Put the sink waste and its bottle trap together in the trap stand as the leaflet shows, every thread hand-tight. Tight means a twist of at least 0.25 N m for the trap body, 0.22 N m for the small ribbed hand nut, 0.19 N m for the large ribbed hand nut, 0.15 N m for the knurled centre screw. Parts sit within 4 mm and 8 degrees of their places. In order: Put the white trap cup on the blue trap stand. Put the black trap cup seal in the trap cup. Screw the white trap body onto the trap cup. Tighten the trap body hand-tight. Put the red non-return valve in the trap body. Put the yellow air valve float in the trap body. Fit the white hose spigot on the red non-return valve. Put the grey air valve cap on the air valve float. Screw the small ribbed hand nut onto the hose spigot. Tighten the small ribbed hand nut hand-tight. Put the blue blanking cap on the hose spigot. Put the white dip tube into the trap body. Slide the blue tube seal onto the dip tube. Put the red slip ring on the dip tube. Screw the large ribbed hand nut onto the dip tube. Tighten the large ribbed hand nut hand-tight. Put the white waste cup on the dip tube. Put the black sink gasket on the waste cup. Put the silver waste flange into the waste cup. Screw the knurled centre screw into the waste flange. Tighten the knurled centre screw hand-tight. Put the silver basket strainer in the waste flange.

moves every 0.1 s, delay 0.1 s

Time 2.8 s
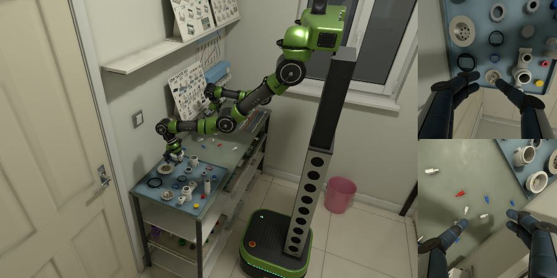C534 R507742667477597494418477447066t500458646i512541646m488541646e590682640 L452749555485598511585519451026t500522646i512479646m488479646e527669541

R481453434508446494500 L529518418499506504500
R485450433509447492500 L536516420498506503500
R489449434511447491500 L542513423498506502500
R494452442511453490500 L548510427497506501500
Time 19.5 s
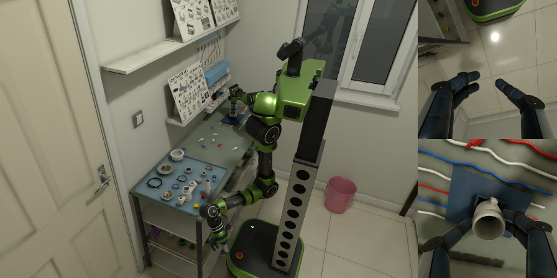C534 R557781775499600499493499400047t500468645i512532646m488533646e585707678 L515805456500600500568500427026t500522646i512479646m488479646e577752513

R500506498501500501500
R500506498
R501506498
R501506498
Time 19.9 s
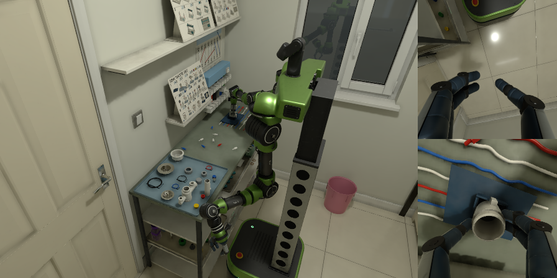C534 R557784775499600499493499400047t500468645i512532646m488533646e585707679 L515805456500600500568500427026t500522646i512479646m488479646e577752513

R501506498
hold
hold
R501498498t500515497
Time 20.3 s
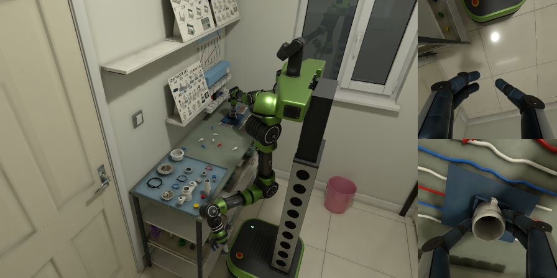C534 R557786775498600499493499400047t500468645i512532646m488533646e584705679 L515805456500600500568500427026t500522646i512479646m488479646e577752513

hold
hold
hold
hold
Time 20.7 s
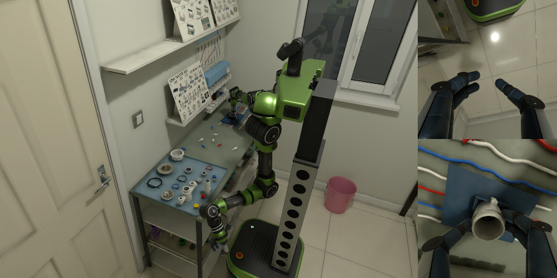C534 R557786775498600499493499400047t500468645i512531646m488533646e585706679 L515805456500600500568499427026t500522646i512479646m488479646e577752513

hold
Rt500512498i500490498m500489498
Rt500504499i500497499m500496499
Rt500499500i500501500m500501500
Rt500498500i500502500m500502500
Rt500497500i500503500m500503500
Rt500496500i500504500m500504500
hold
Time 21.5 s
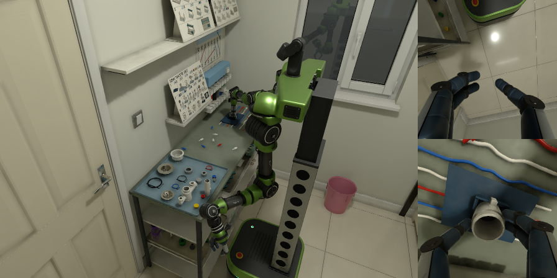C534 R557786775498600499493499400053t500465645i512534646m488535646e585706679 L515805456500600500568500427026t500522646i512479646m488479646e577752513

Ri500503500
R500497499
R500492499t500499500
R500485499500500499500
R500474498
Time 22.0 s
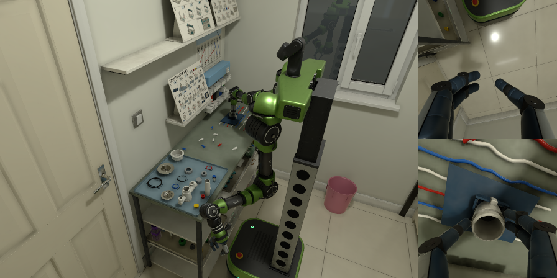C534 R557785775498600499493499400058t500462645i512537646m488538646e585706679 L515805456500600500568500427026t500522646i512479646m488479646e577752513

R500465498501500499500
R501464498501500499500
R501470498
R501481498
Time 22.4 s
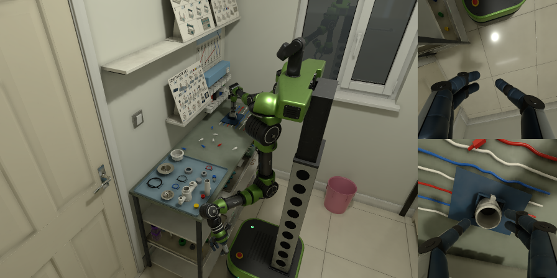C534 R557776775499600500493500400059t500461645i512537646m488538646e585710677 L515805456500600500568500427026t500522646i512479646m488479646e577752513

hold
hold
hold
hold
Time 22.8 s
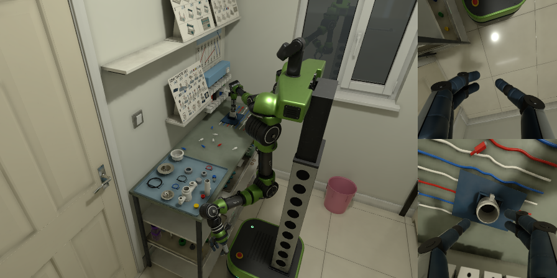C534 R557772775500600500493500400059t500461645i512537646m488538646e585711676 L515805456500600500568499427026t500522646i512479646m488479646e577752513

hold
R500498498
R499497497
hold
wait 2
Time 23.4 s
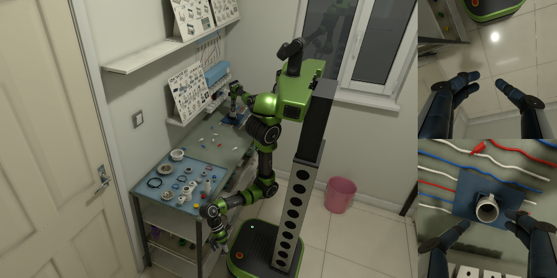C534 R556772775500600500493500400059t500461645i512537646m488538646e585711676 L515805456500600500568500427026t500522646i512479646m488479646e577752513

hold
R496499489500501500500t500495500i500505500m500505500
R491500477500502500500
R480502456500503500500
R472502439500504500500
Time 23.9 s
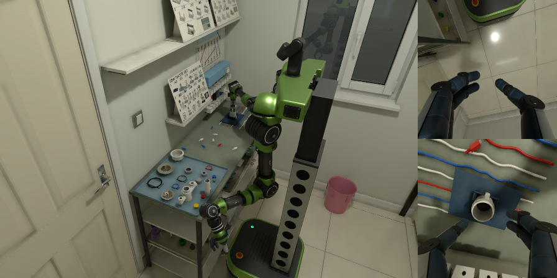C534 R555772771500600500492500400066t500458645i512541646m488541646e585714674 L515805456500600500568499427026t500522646i512479646m488479646e577752513

R465503425500504500500
R462504418500505500500
R461505414
R460505413500504499500
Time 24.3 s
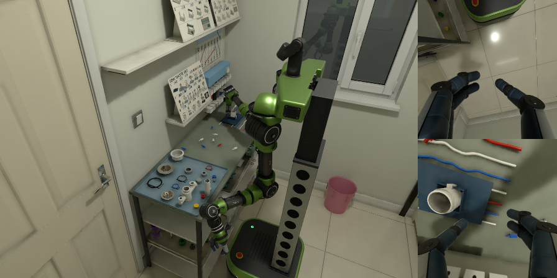C534 R544773749500600501487501401068t500457645i512542646m488542646e583729658 L515805456500600500568499427026t500522646i512479646m488479646e577752513

R460505413
R460505413
R460505414
R460505414
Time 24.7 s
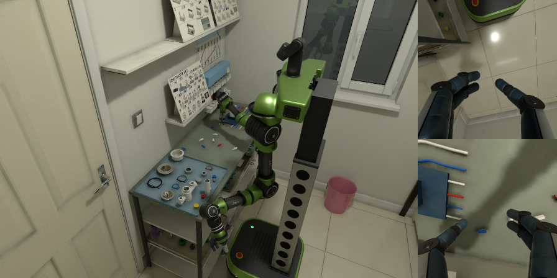C534 R531775722500600501485501401068t500457645i512542646m488542646e582739641 L515805456500600500568499427026t500522646i512479646m488479646e577752513

R460505414
R459505414499499500500
R459505414499498500500
R460505414499497500500
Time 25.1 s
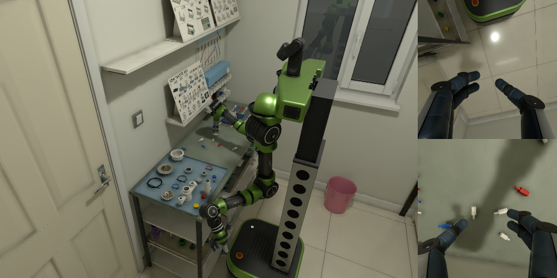C534 R518777695500600501485501401068t500457645i512542646m488542646e581744628 L515805456500600500568499427026t500522646i512479646m488479646e577752513

R460505414499496500500
R460505414499496500500
R460505414499496500500
R460505415499496500500
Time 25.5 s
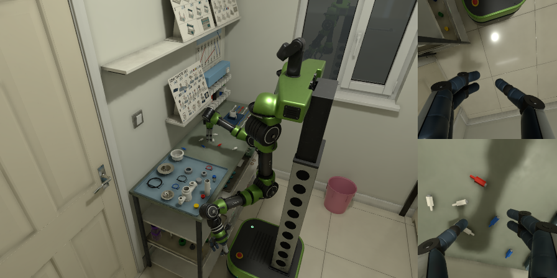C534 R505779668501600501489501401068t500457645i512542646m488542646e579746618 L515805456500600500568499427026t500522646i512479646m488479646e577752513

R460505415499496500500
R460505415499496501500
R461506415499496501500
R461505414499496501500
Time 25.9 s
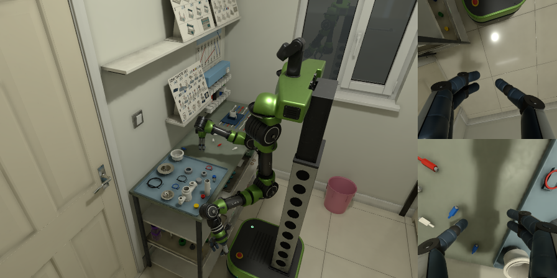C534 R491780642501600501493501400068t500457645i512542646m488542646e574745610 L515805456500600500568499427026t500522646i512479646m488479646e577752513

R461505414499497500500
R461505415499497500500
R461505415
R461505415
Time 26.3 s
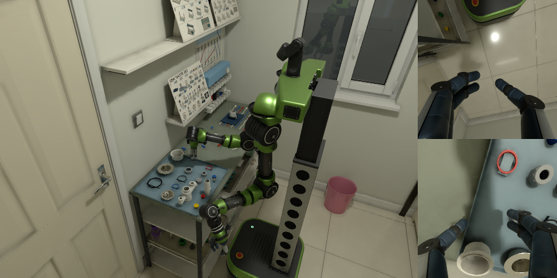C534 R479782615501600501496501400068t500457645i512542646m488542646e564740602 L515805455500600500568500427026t500522646i512479646m488479646e577752513

R461504416
R463503420
R470502434
R479501451500501501500
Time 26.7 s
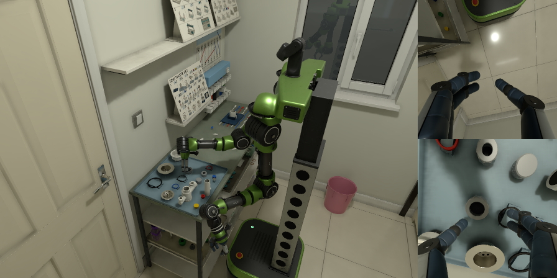C534 R466784589501600501497501400068t500457645i512542646m488542646e551730590 L515805455500600500568500427026t500522646i512479646m488479646e577752513

R489501471
R495500486
hold
R500499499499500500500
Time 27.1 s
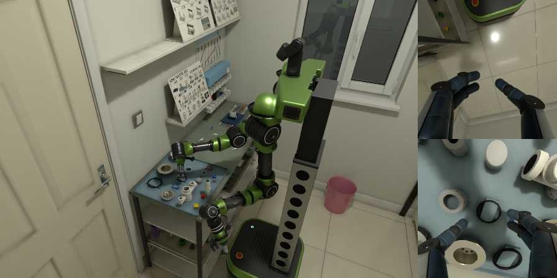C534 R461785579500600501496501400068t500457645i512542646m488542646e544721584 L515805455500600500568500427026t500522646i512479646m488479646e577752513

hold
hold
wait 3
R502499502
R502500503
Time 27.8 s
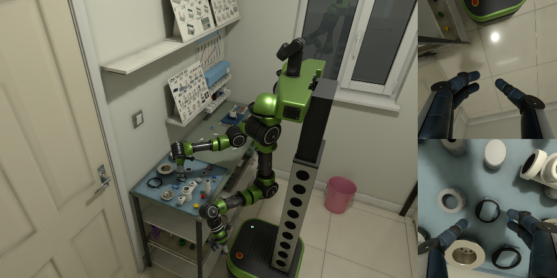C534 R461785579501600500496500400068t500457645i512542646m488542646e543721584 L515805455500600500568500427026t500522646i512479646m488479646e577752513

hold
hold
hold
R501505500
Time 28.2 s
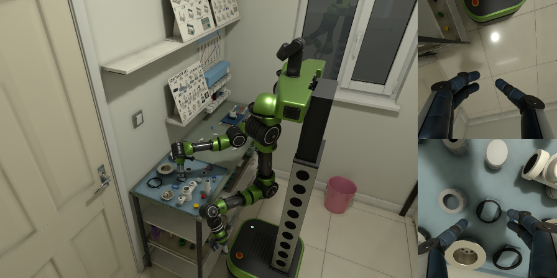C534 R461785580501600500496500400068t500457645i512542646m488542646e544721584 L515805455500600500568500427026t500522646i512479646m488479646e577752513

R501512499500500501500
R501519499
R501524499
R501524500
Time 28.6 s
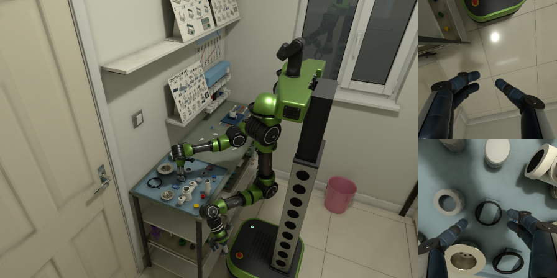C534 R461789579500600500496500400068t500457645i512542646m488542646e543721584 L515805455500600500568500427026t500522646i512479646m488479646e577752513

R501521500
R501514500
hold
hold
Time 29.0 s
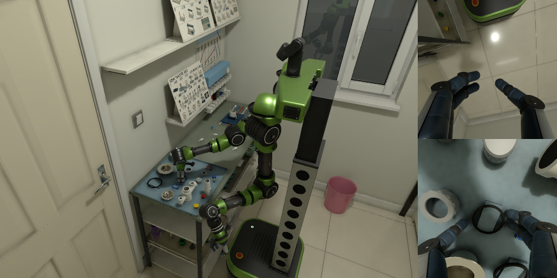C534 R461796579500600500496500400068t500457645i512542646m488542646e542719583 L515805455500600500568500427026t500522646i512479646m488479646e577752513

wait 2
Rt500505500i500496500m500496500
Ri500495500m500495500
Rt500505500m500495500
Rt500505500i500495500m500495500
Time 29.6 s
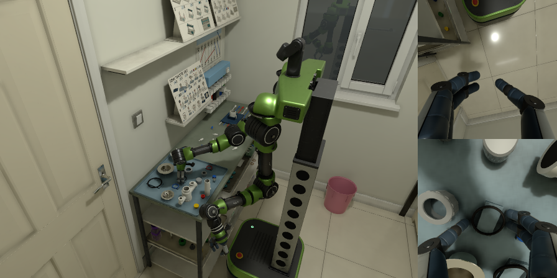C534 R461796579500600500496500400063t500460645i512539646m488540646e542718583 L515805455500600500568500427026t500522646i512479646m488479646e577752513

Rt500505500i500495500m500495500
Rt500505500m500495500
Rt500500501i500500501m500495500
Rt500502500i500498500m500498500
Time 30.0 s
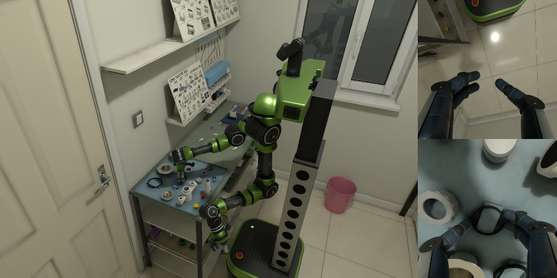C534 R461796579500600500496500400054t500464645i512535646m488535646e542718583 L515805455500600500568500427026t500522646i512479646m488479646e577752513

Rt500506499i500495499m500496499
Rt500508498i500495499
Rt500508499m500496500
Ri500495500m500495500
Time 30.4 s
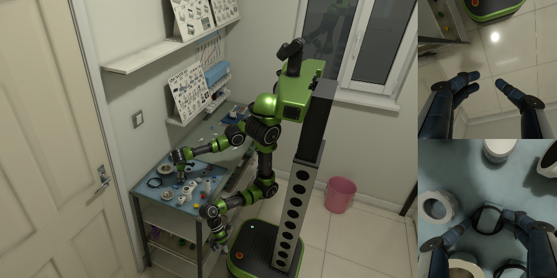C534 R461796579500600500496500400053t500465645i512535646m488535646e542718583 L515805455500600500568500427026t500522646i512479646m488479646e577752513

hold
Rm500494499
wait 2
R501489501
R502477504
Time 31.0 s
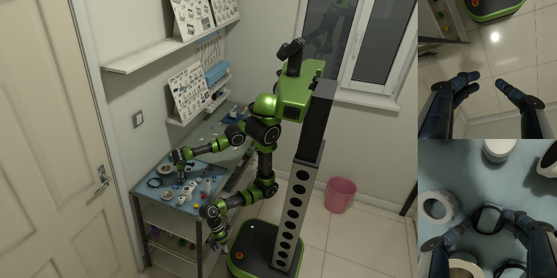C534 R461796579500600500496500400053t500465645i512535647m488535647e542718583 L515805455500600500568500427026t500522646i512479646m488479646e577752513

R509463518500499500500
R518456535
R528463555500499500500
R536475570500499500500
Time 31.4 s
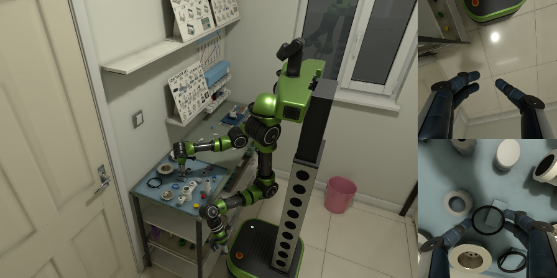C534 R464785585500600500497500400053t500465645i512535647m488535647e546724586 L515805455500600500568500427026t500522646i512479646m488479646e577752513

R541487580
R543492585
R543493586500501500500
R543494585
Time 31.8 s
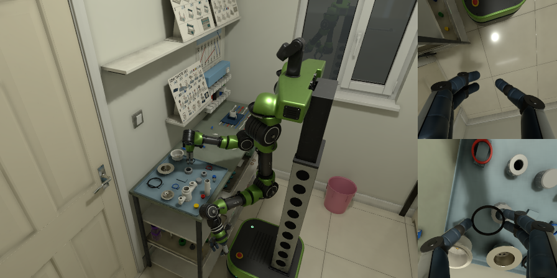C534 R476781610499600500498500400053t500465645i512535647m488535647e559737597 L515805456500600500568500427026t500522646i512479646m488479646e577752513

R543494585500502500500
R543494585501503500500
R543494585501503499500
R543494585501504500500
